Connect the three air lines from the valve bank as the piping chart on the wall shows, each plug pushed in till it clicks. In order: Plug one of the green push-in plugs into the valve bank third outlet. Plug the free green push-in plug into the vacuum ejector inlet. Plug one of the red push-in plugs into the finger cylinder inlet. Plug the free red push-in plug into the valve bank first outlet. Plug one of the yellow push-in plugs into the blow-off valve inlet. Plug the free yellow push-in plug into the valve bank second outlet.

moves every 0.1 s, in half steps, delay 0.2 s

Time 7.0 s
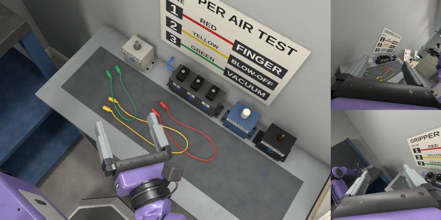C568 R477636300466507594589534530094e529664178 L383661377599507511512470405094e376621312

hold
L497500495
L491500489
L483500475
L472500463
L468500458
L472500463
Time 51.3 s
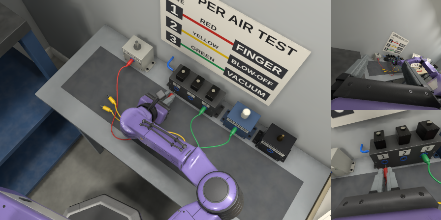C568 R500741361549557566580500440012e527677270 L341661356593507537538470412094e353619294

R504500506
R508500513
R513500519
R516500522
R516500520
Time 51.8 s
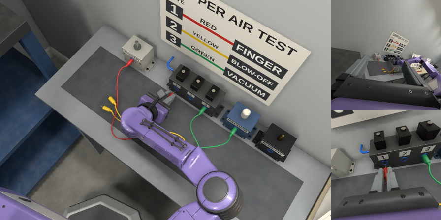C568 R501741362549557566580500440012e527677270 L341661356593507537538470412094e353619294

R516500520502500501500
R517500518503500499500
R517500518
R515500518
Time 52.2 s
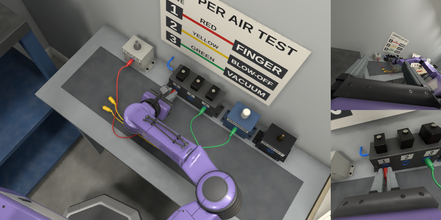C568 R502741365549557566580500440012e527678270 L341661355593507537538470412094e353619294

R515500518
hold
hold
R503500503502500501500
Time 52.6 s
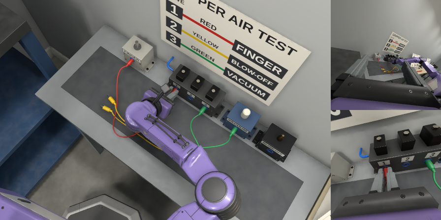C568 R504741366549557566580500440012e527678271 L341661355593507537538470412094e353619294

R497500497500500500500
hold
R495498496
hold
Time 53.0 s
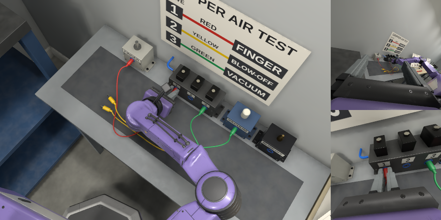C568 R504741367549557566580500440012e527678271 L341661355593507537538470412094e353619294

hold
hold
R498498499
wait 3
R500500500
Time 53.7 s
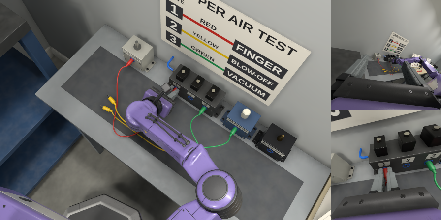C568 R504741367549557566580500440012e527678271 L341661356593507537538470412094e353619294

hold
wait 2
R500500500500500500518
hold
hold
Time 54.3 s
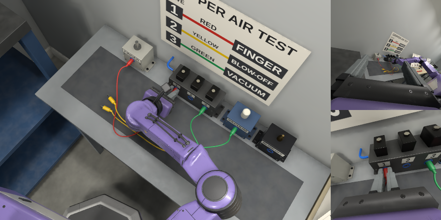C568 R504741367549557566580500440012e527678271 L341661356593507537538470412094e353619294

hold
R499496497
R491488489
R482474479499496502500
R465458465497488503500
